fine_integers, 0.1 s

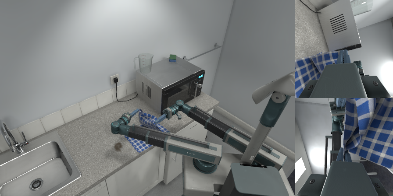R 283 496 1105, -73 68 -11, 6 -10 -99, 3. L 386 647 1107, 88 -46 -10, -2 -25 97, 1. Camera -704 448 2107, 78 9 -62, 12 -99 0
28339,49650,110461,-15941,-6562,6406,271,38563,64713,110658,16123,7329,9801,87

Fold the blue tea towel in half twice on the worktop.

30349,48202,114016,-14549,-6013,6765,38,40719,63196,114466,14617,6633,9997,0
